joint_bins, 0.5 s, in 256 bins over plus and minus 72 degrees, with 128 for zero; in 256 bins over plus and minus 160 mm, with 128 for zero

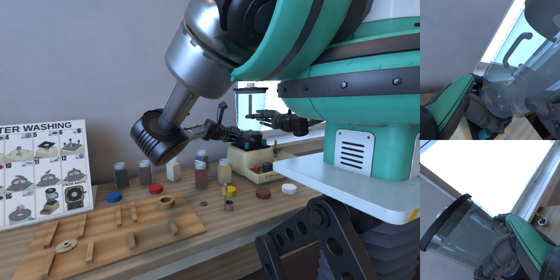R joints 58 55 -95 120 -41 -73 -162, 514 -122 236, 80 61 0, 61 -80 0, 96, tips 15 -19 120, 21 113 120, 4 112 121, -13 111 119, -28 105 102. L joints 44 22 -59 76 103 -25 15, 526 -105 142, -23 -90 -38, -97 25 0, 96, tips 14 10 123, 20 -103 125, 3 -102 126, -13 -100 122, -28 -105 101. Torso joints 334. Base. Camera -214 372 343, 90 -37 -24, -38 -92 -3

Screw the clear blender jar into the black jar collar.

128 128 128 128 128 128 128 255 128 128 128 128 128 128 128 128 128 129 129 128 127 128 128 128 128 128 128 128 128 128 255 128 168 126 128 105 125 128 111 127 127 118 127 128 124 126 128 128 128 128
